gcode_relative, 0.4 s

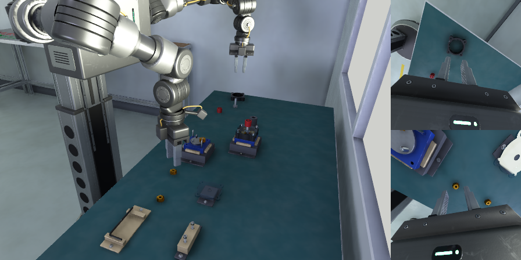R 467 -175 57, 0 0 -100, 86 -50 0, 38. L 391 503 147, 0 0 -100, 91 42 0, 26. Base. Camera 864 -739 515, -44 77 -47, 86 50 1

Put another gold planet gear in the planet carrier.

T1 G91 G1 X-1.5 Y-1.9 Z-18.9 A0.0 B0.0 C14.5 S37.8
